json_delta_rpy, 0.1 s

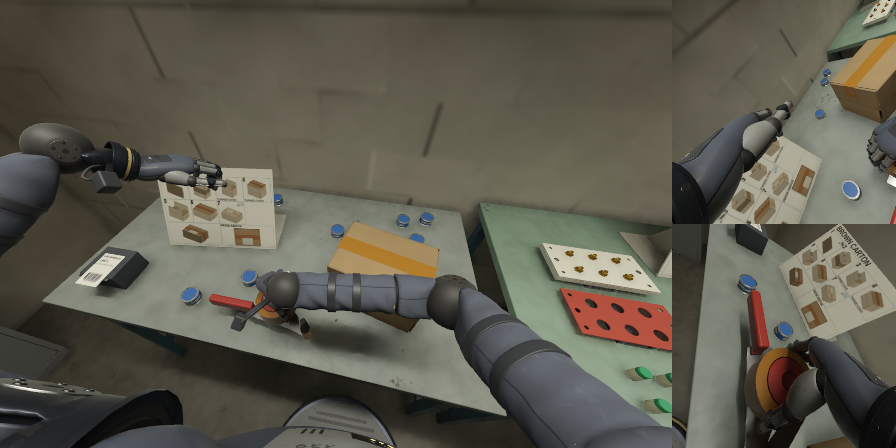R 376 229 876, -2 -2 -100, 63 77 -3, 96, tips 17 -15 122, 22 106 124, 5 103 126, -12 100 122, -28 100 105. L 480 381 1146, 14 -10 -98, -81 56 -18, 0, tips 65 -96 79, 23 -81 105, 5 -84 111, -13 -78 106, -32 -69 91. Base. Head 9 47. Camera 129 13 1494, 67 11 -73, 16 -99 0

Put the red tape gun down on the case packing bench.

{"right": {"position": {"x": -0.6, "y": 0.1, "z": -4.7}, "grip": 0.93}}
